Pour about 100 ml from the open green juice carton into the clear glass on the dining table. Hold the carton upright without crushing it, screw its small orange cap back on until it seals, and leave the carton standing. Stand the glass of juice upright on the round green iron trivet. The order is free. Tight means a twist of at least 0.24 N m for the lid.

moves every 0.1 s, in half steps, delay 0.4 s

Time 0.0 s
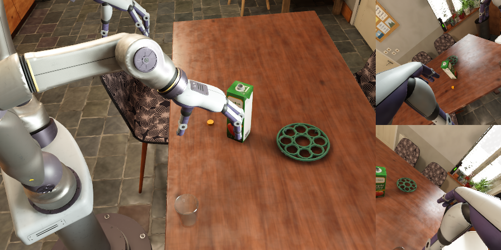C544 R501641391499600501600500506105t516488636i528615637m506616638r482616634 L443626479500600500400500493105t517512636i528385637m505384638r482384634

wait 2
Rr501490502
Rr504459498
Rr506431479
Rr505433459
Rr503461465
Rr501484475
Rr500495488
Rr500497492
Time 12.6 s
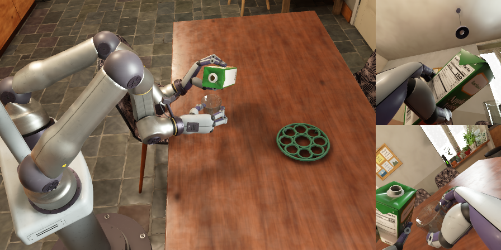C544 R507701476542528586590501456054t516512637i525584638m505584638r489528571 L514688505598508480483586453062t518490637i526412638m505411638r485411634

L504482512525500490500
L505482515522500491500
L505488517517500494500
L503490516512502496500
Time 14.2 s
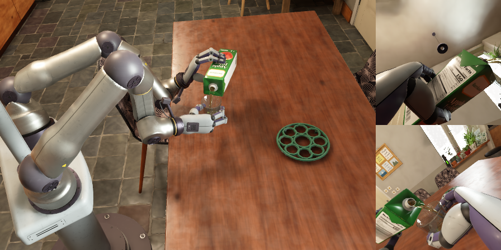C544 R507701476542528586590501456054t516512637i525583638m505584638r489528571 L515684509599502485496600491062t516492637i526413638m505412637r485412634

hold
hold
hold
hold
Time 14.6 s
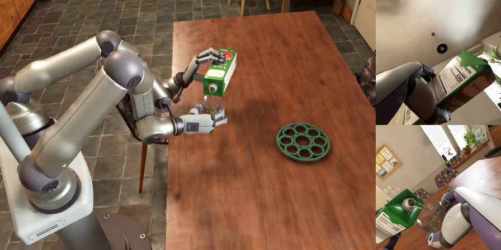C544 R507701476542528586590501456054t516512637i525583638m505584638r489528571 L515684509599503485496600491062t516492637i526413638m505412637r485412634

hold
hold
Rt504533494
hold
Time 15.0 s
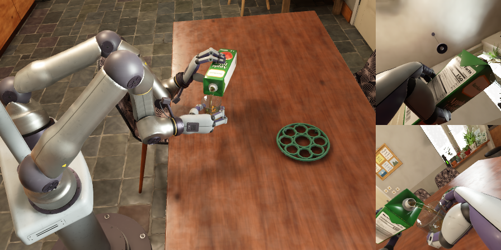C544 R507701476542528586590501456054t516512637i525583638m505584638r489528571 L515684509599503485496600491062t516492637i526413638m505412637r485412634

L497498490495500502500
L494502483488500504500
L492506476478500507500
L493510478471500509500
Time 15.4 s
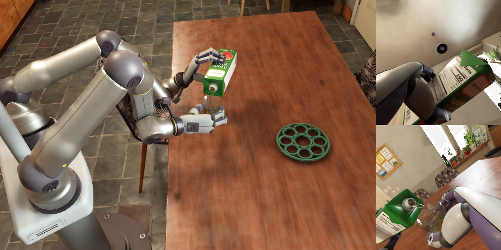C544 R507701476542528586590501456054t516512637i525583638m505584638r489528571 L515684509599503485496600491062t516492637i526413638m506412637r485412634

L494512481469500510500
L496510488471500511500
L497504490473500509500
L498498495478498507500
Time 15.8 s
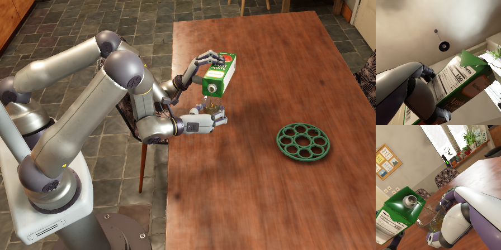C544 R507701476542528586590501456054t517512637i525583638m505583638r489528571 L513686506599504484493598482062t516492637i526413638m506412637r485412634

L498496495487500506500
L499496497497500503500
hold
hold
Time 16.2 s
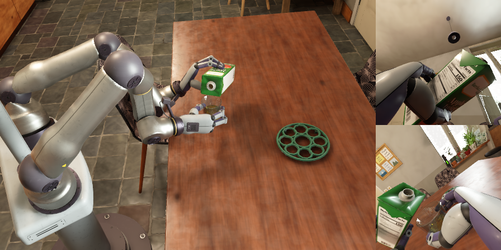C544 R507701476542528586590501456054t517512637i525583638m505583638r489528571 L512688503598508483486591461062t516492637i526413638m506412637r485412634

hold
hold
hold
hold
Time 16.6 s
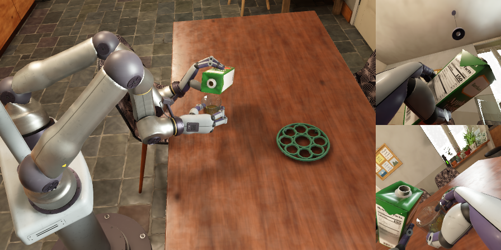C544 R507701476542528586590501456054t517512637i525583638m506583638r489528571 L512688503598509483484588456062t516492637i526413638m505412637r485412634

hold
hold
hold
hold
